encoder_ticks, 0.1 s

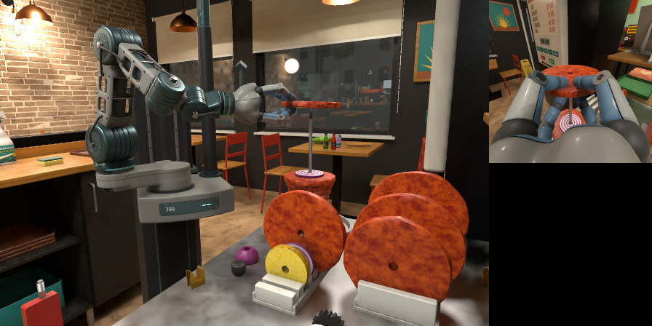R joints 74 -108 8 127 -62 -24 96, 301 309 371, 3 100 -3, 71 -4 -71, 19, tips 0 -19 155, 19 0 156, 0 20 156, -20 0 156. Torso joints 565. Base. Camera 1122 -96 382, -93 31 -19, 32 95 -3
2891,814,2144,3496,1344,1779,3139,19,0,-19,155,19,0,156,0,20,156,-20,0,156,565,0,0,2048

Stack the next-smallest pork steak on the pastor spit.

2889,818,2163,3509,1339,1775,3111,5,0,7,139,-20,0,125,-1,-21,124,22,0,124,565,0,0,2048
